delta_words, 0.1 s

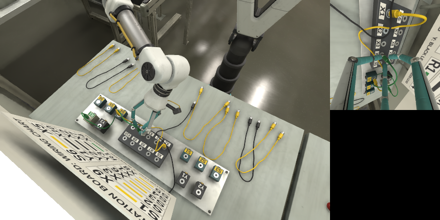R -109 611 231, -44 85 -31, -69 -53 -49, 23, tips 0 -17 199, 16 9 199, -16 9 199. Base. Camera 688, -2 89 46, 100 2 0

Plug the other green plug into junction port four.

R left 2 up 6 near 1 tipaway 6 tipright 9 close 1t500500500i499500500m500500500 B500500500
